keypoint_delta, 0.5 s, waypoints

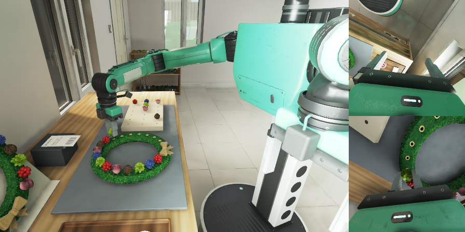R -255 411 710, 0 100 0, 77 0 -64, 28. L 193 232 225, 0 100 0, 35 0 -94, 110. Base. Camera 485, 0 43 90, 100 -1 0

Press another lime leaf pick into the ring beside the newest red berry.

R500513501521499481479499516 L500500500 B500500500
